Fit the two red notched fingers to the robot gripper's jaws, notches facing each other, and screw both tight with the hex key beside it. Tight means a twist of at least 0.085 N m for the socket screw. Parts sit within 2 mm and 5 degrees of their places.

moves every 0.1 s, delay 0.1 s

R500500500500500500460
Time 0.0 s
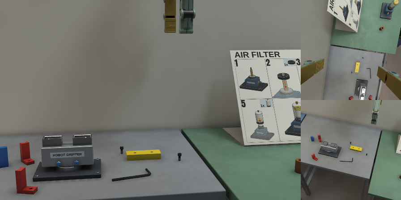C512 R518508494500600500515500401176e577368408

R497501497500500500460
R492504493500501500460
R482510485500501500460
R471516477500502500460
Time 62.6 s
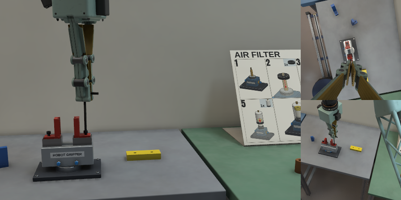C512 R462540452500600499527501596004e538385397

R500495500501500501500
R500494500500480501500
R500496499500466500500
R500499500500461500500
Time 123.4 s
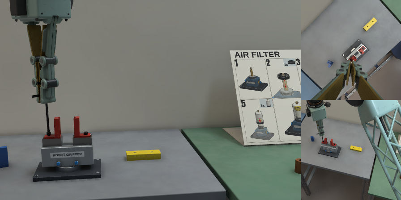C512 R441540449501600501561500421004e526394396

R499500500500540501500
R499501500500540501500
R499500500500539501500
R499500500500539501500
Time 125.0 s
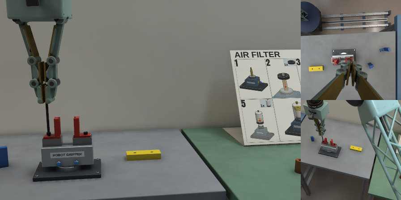C512 R441540449501600500401501513004e526394396

R501501500499540501500
R501501500500540501500
R500501500500539500500
R500501500499539500500
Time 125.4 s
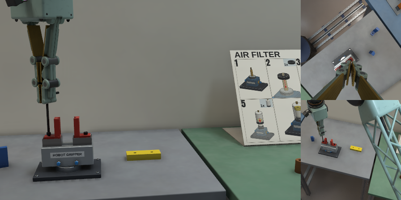C512 R441540449500600500426500567004e527394396

R500501500499539500500
R501501500500540501500
R501501499500540500500
R500501499500540500500
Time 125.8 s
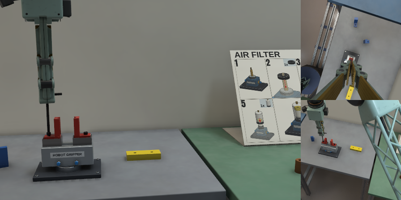C512 R441540449499600500478500597004e527394396

R500501500499539500500
R500501500500537500500
R500497500500521500500
R500494500500500500500
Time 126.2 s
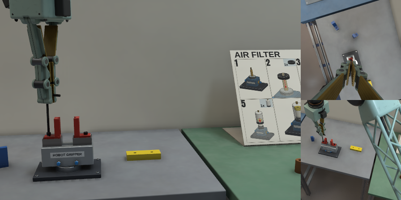C512 R441540448499600500533500594004e527394396

R500493501500480500500
R500496501500467500500
R499500500500461500500
R500500500500460500500
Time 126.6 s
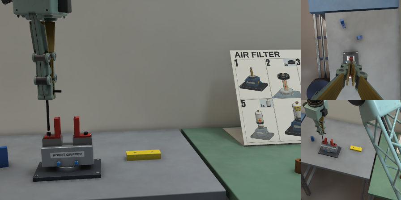C512 R441538449499600500499500600004e527393395

R500500500500460500500
R500500500500460500500
R499500500500460500500
R499500500500460500500
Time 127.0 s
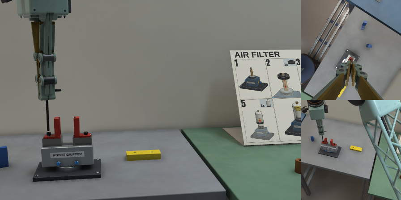C512 R441538449500600499435500576004e527393395

R500500501500460500500
R500500501500459500500
R500500500500459500500
R499500500500460500500
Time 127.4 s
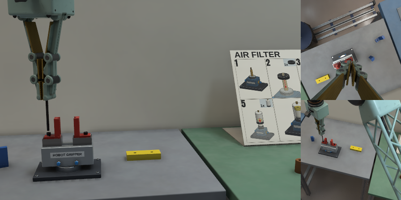C512 R441538449500600499403500524004e527393396

R499500500500460500500
R500500500500459500500
R500500500500459500500
R500500500501460500500
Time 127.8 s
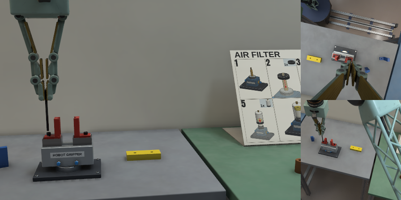C512 R441538449500600499405500470004e527393396

R500500500500460500500
R500499499500459500500
R500500500500459500500
R500500499500460500500
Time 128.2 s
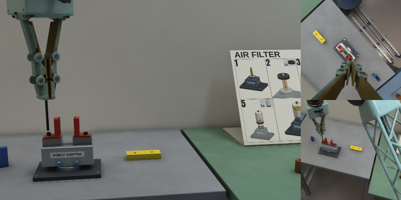C512 R441538449500600500446500416004e527393396

R500501500500460500500
R500500499500459500500
R500500499500459500500
R500500499500460500500
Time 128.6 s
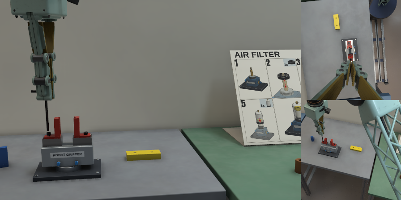C512 R441538449500600500497500400004e527393396

R500500500500460500500
R500500500500459500500
R501500499500459500500
R500500499500460500500
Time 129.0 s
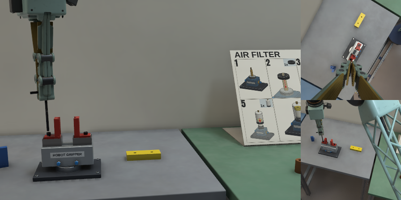C512 R441538448500600500556500417004e527394395

R500500500500460501500
R500500500500459500500
R501500500500459500500
R500500500500460500500
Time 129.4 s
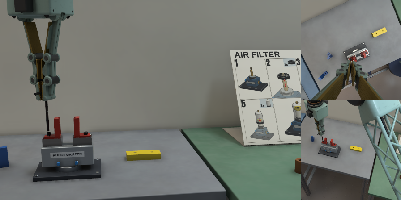C512 R441538448500600500596500473004e527393395

R501500500500460500500
R500500500500463500500
R500500500500478500500
hold
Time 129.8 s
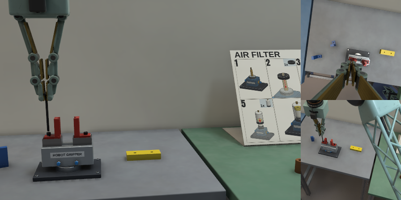C512 R441538448500600500598500522004e527393395

hold
hold
R500501500
R500503501
R500504501
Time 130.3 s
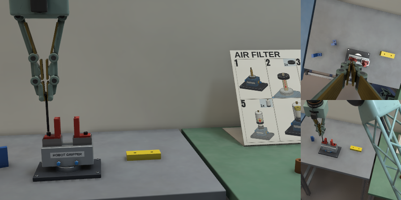C512 R441539448500600500598500522004e527394395

R500504500
R500503500
hold
hold
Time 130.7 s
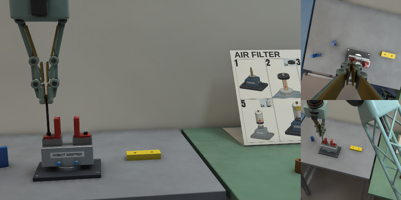C512 R441540448500600500598500522004e526394396

R500500500500516500500
R500500499500533501500
R499500499500539500500
R499500500499539500500
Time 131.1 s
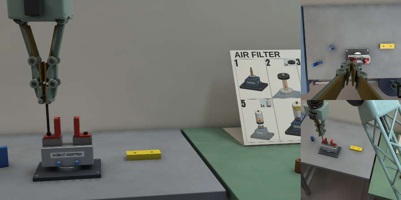C512 R441540448499600501600501490004e527394395

R499500500499539500500
R500500499500540501500
R500500499500540501500
R500500499499539500500
